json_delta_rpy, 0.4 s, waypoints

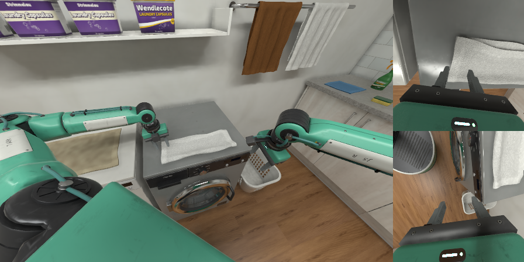R 515 -30 994, 12 14 -98, 70 69 18, 65. L 445 410 913, 9 -12 -99, 67 -73 15, 46. Head 28 42. Camera 128 41 1426, 65 35 -67, 47 -88 0

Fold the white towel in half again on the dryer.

{"right": {"position": {"x": 0.0, "y": 0.1, "z": 0.0}}, "left": {"position": {"x": -2.4, "y": -1.3, "z": -45.3}, "rotation": {"roll": 0.2, "pitch": -0.4, "yaw": 0.0}}}
